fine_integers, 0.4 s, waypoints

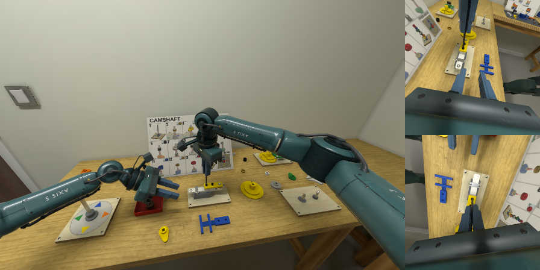R 509 -21 960, 1 -1 -100, 84 54 0, 4. L 452 91 923, 11 -84 -53, -99 -14 0, 30. Base. Camera 121 -1 1315, 89 -1 -46, -1 -100 0
50879,-2104,95983,14954,27482,-34,438,45209,9057,92314,17311,-15078,9618,2971,0,0,0

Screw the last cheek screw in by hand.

50875,-2097,95658,14956,27482,-34,45,45206,9058,92317,17310,-15078,9619,2971,0,7,2
